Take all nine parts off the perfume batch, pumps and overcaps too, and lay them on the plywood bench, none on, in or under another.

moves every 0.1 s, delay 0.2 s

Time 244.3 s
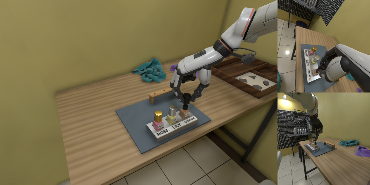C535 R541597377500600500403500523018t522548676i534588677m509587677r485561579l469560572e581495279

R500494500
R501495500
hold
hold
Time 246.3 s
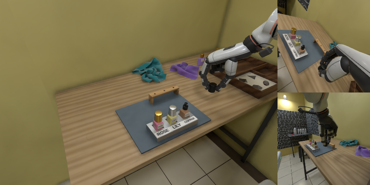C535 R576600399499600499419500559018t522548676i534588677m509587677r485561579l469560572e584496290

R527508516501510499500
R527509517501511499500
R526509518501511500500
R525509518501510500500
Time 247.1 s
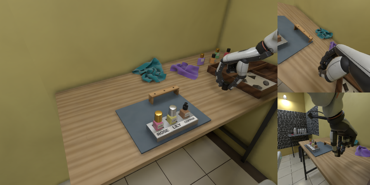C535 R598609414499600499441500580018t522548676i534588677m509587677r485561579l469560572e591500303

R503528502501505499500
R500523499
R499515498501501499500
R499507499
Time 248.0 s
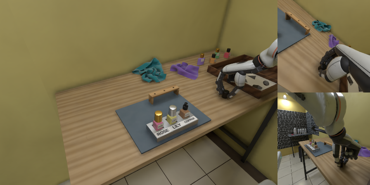C535 R602623416500600499448500585018t522548676i534588677m509587677r485561579l469560572e594502309

R499498499
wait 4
R500500499
R500501499
hold
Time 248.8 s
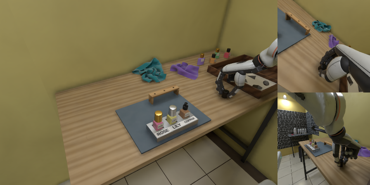C535 R602623416500600499448500585018t522548676i534588677m509587677r485561579l469560572e593502309

R500501500
R500501500
R500501500
R499501499
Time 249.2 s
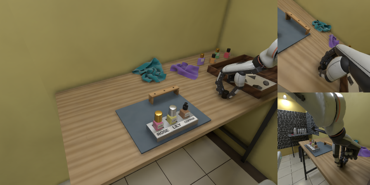C535 R602623416500600499448500585018t522548676i534588677m509587677r485561579l469560572e594502309

R499501499
R500501499
R501501499
R501501499t500516495
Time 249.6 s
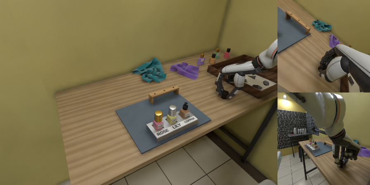C535 R602624416500600499448500585018t522548676i534588677m509587677r485561579l469560572e594502310

R500502499
R500499499
hold
hold
hold
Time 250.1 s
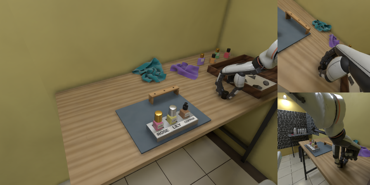C535 R602624416500600500448500585018t522548676i534588677m509587677r485561579l469560572e594502310

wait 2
Rt500512497i499494499m499494498
Rt500504499i500498499m500498499
Rt500499500i500501500m500501500
Rt500499500i500502500
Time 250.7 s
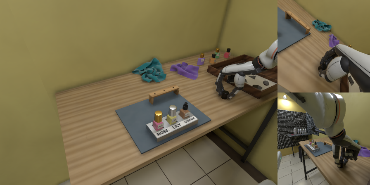C535 R602624416500600499448500585018t522548676i534588677m509587677r485561579l469560572e594502310

Rt500498500i500502500m500502500
Rt500498500i500502500m500502500
Rt500493500i500506500m500506500r500499502l500499502
Rt500489500i500510500m500510500l500500504
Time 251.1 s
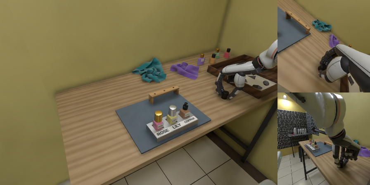C535 R602624416500600499448500585023t522546676i534590677m509589677r485561579l469560572e594502310

Rt500490500r500497508l500499505
Ri500503501m500505501r500498505l502497508
Rr501496506
Rr501498505l501499503
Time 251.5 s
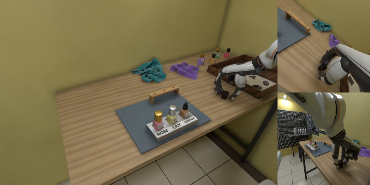C535 R602624416500600499448500585042t522535676i534600677m509599677r485559583l468559576e594502310

Rl500500503
Rr500500503
Ri500501500r499501502
Rr499501502l501499501
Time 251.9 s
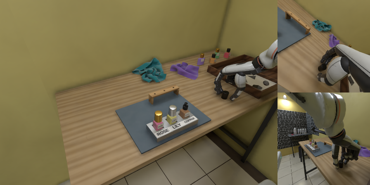C535 R602624416500600499448500585045t521533676i534600678m509600678r487556591l469556582e594502310

hold
R500498499
R500492500
R500484500t500499500m500501500
R499475500
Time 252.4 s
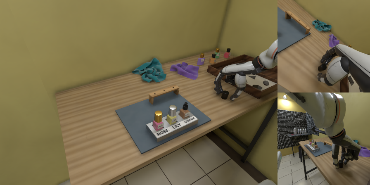C535 R602624416500600499448500585046t521533676i534600678m509600678r486557593l470555585e594502310

R499470499t500498501i500501500
R497469498
R493471495t500499500
R486478490
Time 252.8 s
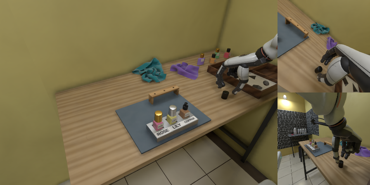C535 R602613417500600500448500585048t521532677i534601678m509601678r486557593l470555585e592501305

R480484487
R476488484
R475489482500499500500
R474490481
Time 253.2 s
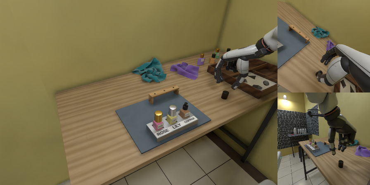C535 R595604412500600500448500585049t521531677i534601678m509601678r486557593l470555585e588498297

R474491481499499501500
R474491482499498501500
R474492483
R473491482
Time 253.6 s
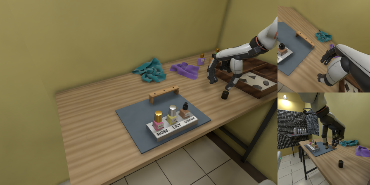C535 R584600404500600500447500585049t521531677i534601678m509601678r486557593l470555585e584496287

R474490482
R474490482500499501500
R473491482500498501500
R472493482
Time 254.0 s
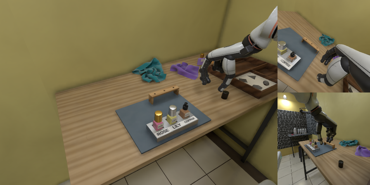C535 R572596397500600500446500584049t521531677i534601678m509601678r486557593l470555585e581495277

R472494482499499500500
R473495484
R474498484
R473499483
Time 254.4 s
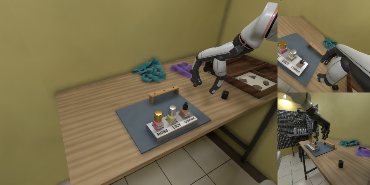C535 R560593389500600500445500583049t521531677i534601678m509601678r486557593l470555585e581496267

R473499482
R473499483
R472499483
R471499482
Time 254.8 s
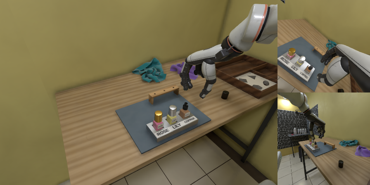C535 R548593382500600500445500583049t521531677i534601678m509601678r486557593l470555585e584497260

R471499482
R472500483
R474501484t500501500i500499500
R480508487
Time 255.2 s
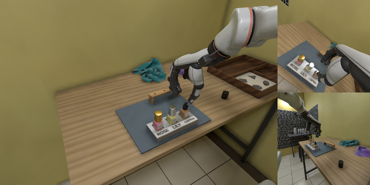C535 R535593375500600500445500583049t521531677i534601678m509601678r486557593l470555585e588498256

R487515491m500499500
R494517496t500501500
R499514499
R501508500
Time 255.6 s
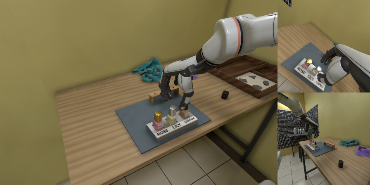C535 R527597370500600500444500583047t521532677i534601678m509601678r486557593l470555585e591498257

hold
hold
hold
hold
